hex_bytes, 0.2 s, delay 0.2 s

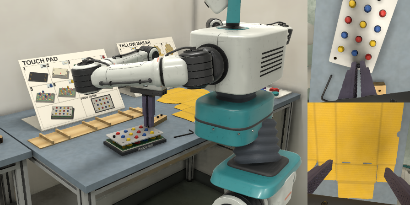R 262 404 1557, 0 100 0, 61 0 -79, 126. L -18 477 1242, 1 100 0, -89 1 46, 8. Base. Camera 1354, 0 30 95, 100 0 0

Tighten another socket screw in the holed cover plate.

80080080080080080004D7FB7FC8017FC81BD57F3C800800800
